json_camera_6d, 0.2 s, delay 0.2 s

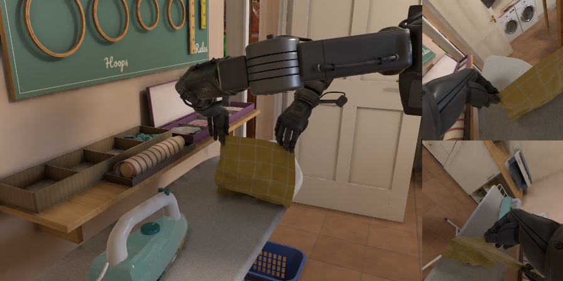R 200 17 933, -17 84 51, -56 35 -75, 0, tips 14 37 105, 20 41 105, 6 39 106, -11 38 103, -23 40 92. L 34 -7 1017, 14 93 34, -41 37 -83, 0, tips 14 -36 105, 20 -42 105, 5 -38 105, -11 -38 102, -23 -40 92. Base. Camera 1366, 0 -95 -30
{"right": {"position": [0.200, 0.017, 0.933], "rotation": [0.810, 0.413, -0.416, -0.562, 0.346, -0.751], "gripper": 0.000, "thumb": [0.014, 0.037, 0.105], "index": [0.020, 0.041, 0.105], "middle": [0.006, 0.039, 0.106], "ring": [-0.011, 0.038, 0.103], "little": [-0.023, 0.040, 0.092]}, "left": {"position": [0.034, -0.007, 1.017], "rotation": [0.901, 0.021, -0.433, -0.409, 0.370, -0.834], "gripper": 0.000, "thumb": [0.014, -0.036, 0.105], "index": [0.020, -0.042, 0.105], "middle": [0.005, -0.038, 0.105], "ring": [-0.011, -0.038, 0.102], "little": [-0.023, -0.040, 0.092]}, "base": [0.000, 0.000, 0.000]}

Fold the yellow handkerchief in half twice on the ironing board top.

{"right": {"position": [0.184, 0.051, 0.909], "rotation": [0.811, 0.413, -0.414, -0.565, 0.365, -0.740], "gripper": 0.000, "thumb": [0.015, 0.062, 0.094], "index": [0.016, 0.028, 0.099], "middle": [0.005, 0.032, 0.102], "ring": [-0.011, 0.038, 0.103], "little": [-0.023, 0.040, 0.092]}, "left": {"position": [0.018, 0.026, 0.996], "rotation": [0.900, 0.019, -0.436, -0.407, 0.395, -0.823], "gripper": 0.000, "thumb": [0.015, -0.060, 0.095], "index": [0.016, -0.030, 0.100], "middle": [0.004, -0.033, 0.102], "ring": [-0.011, -0.038, 0.102], "little": [-0.023, -0.040, 0.092]}, "base": [0.000, 0.000, 0.000]}
